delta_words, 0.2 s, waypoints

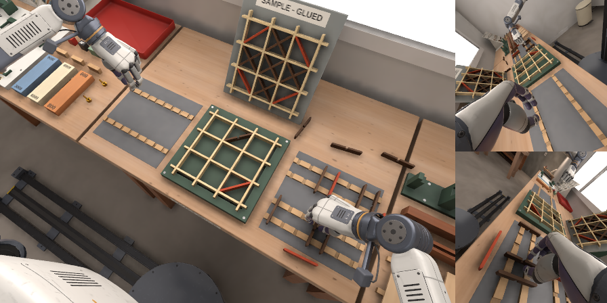R 188 717 144, -6 100 4, -79 -8 61, 5, tips 15 32 125, 16 61 125, 7 44 74, -10 40 66, -22 39 59. L -316 602 529, 0 100 0, -86 0 50, 17, tips 15 -31 124, 24 -62 125, 6 -62 125, -10 -40 66, -21 -39 59. Camera 740, -5 89 45, 100 5 0

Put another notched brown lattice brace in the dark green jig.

R right 0 close 5t500506500i500496500m500500500r500500500l500500499 L close 1t500500500i500500500m500500500l500500500
